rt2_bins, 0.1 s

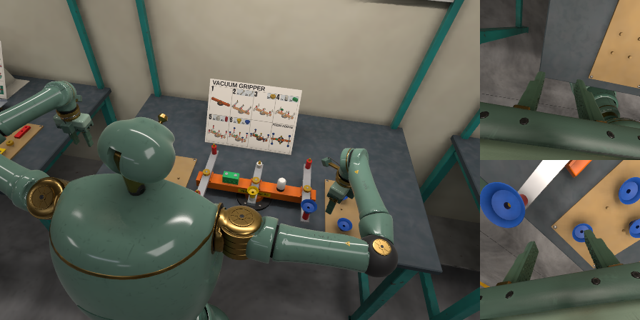R 349 -523 177, 1 2 -100, 86 -50 0, 70. L 390 402 243, 0 0 -100, -1 -100 0, 45. Base. Camera -317 -293 1019, 68 11 -72, 18 -98 3

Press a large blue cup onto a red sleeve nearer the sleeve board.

0 131 115 116 128 128 128 93 128 128 128 128 128 128 151 128 128 128
